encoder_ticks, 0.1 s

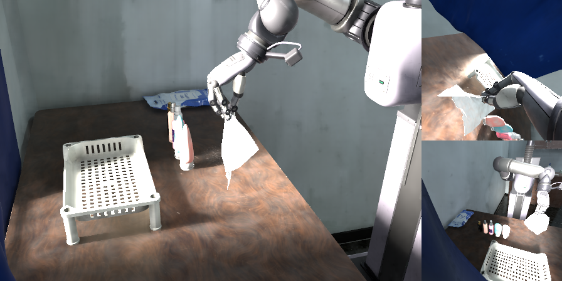R joints 117 8 76 89 -100 -75 83, 521 115 988, 0 0 -100, 100 -1 0, 0, tips 13 33 105, 21 39 105, 3 40 107, -10 38 102. Torso joints 701. Camera 738 835 1325, -22 -86 -46, -97 25 0
3376,2143,2913,3058,908,1198,2996,0,13,33,105,21,39,105,3,40,107,-10,38,102,701

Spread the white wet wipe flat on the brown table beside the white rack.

3377,2142,2914,3057,910,1197,2997,0,14,53,97,16,30,100,4,33,103,-10,38,102,701
